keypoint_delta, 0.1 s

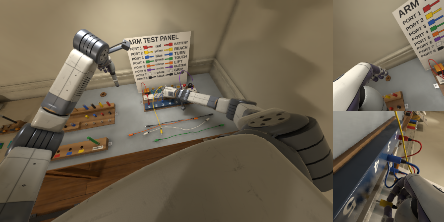R 3 681 630, -13 47 87, -99 0 -15, 1, tips 17 35 106, 18 57 109, 6 45 64, -10 43 57, -21 41 52. L -255 384 446, 0 100 0, 46 0 -89, 96, tips 15 12 123, 21 -106 124, 4 -106 125, -13 -107 122, -28 -104 102. Base. Camera 740, 0 84 54, 100 0 0

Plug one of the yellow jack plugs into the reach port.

R501506500496500499504500501t503523485i505478484m500500500r500500499l500500500 L500500501 B500500500
